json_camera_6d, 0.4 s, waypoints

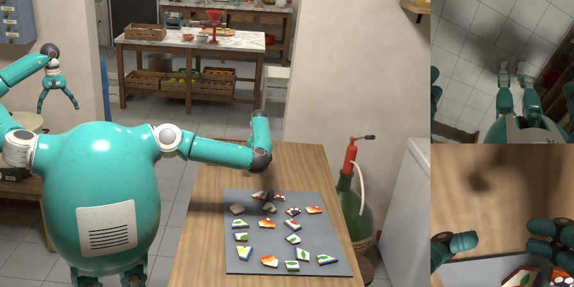R 177 100 1816, -3 88 47, 100 7 -6, 45, tips 0 -32 130, 12 31 131, -12 30 131. L -657 -149 1700, -4 89 46, 95 -11 30, 126, tips 0 75 145, 12 -74 147, -12 -74 147. Base. Camera 993, 4 -89 -46
{"right": {"position": [0.177, 0.100, 1.816], "rotation": [0.082, -0.462, 0.883, 0.996, 0.068, -0.058], "gripper": 0.045, "thumb": [0.000, -0.032, 0.130], "index": [0.012, 0.031, 0.131], "middle": [-0.012, 0.030, 0.131]}, "left": {"position": [-0.657, -0.149, 1.700], "rotation": [-0.321, -0.449, 0.834, 0.946, -0.112, 0.304], "gripper": 0.126, "thumb": [0.000, 0.075, 0.145], "index": [0.012, -0.074, 0.147], "middle": [-0.012, -0.074, 0.147]}, "base": [0.000, 0.000, 0.000]}

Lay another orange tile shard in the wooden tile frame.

{"right": {"position": [0.257, 0.169, 1.700], "rotation": [0.496, -0.381, 0.780, 0.867, 0.259, -0.425], "gripper": 0.046, "thumb": [0.000, -0.032, 0.130], "index": [0.012, 0.030, 0.131], "middle": [-0.012, 0.030, 0.131]}, "left": {"position": [-0.657, -0.149, 1.701], "rotation": [-0.321, -0.450, 0.833, 0.946, -0.111, 0.305], "gripper": 0.126, "thumb": [0.000, 0.075, 0.145], "index": [0.012, -0.074, 0.147], "middle": [-0.012, -0.074, 0.147]}, "base": [0.000, 0.000, 0.000]}
